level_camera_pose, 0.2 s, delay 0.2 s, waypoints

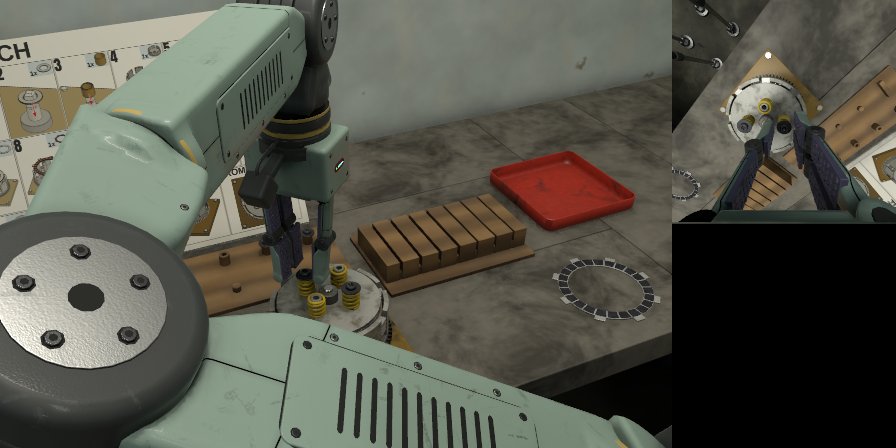R -43 421 545, 0 100 0, -91 0 41, 24. Base. Camera 538, -1 57 82, 100 3 0
R489605386500600500409500541024 B500500500

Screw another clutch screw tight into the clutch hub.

R489606386500600500411500545024
